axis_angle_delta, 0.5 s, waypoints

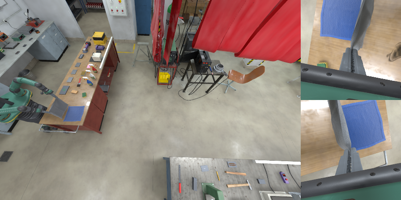R 689 -133 337, 29 20 -94, 96 -1 29, 5. L 690 119 338, 29 -20 -94, -96 0 -30, 4. Base. Camera 2165 -641 1745, 0 48 -88, 100 3 2

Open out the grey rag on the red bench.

right position: 0.0 0.0 0.0; rotation: -0.10 -0.18 -0.98 0.1; gripper: 0.0
left position: 0.1 -0.2 0.0; rotation: -0.19 -0.35 0.92 0.1; gripper: 0.0
base: 0.0 0.0 0.0
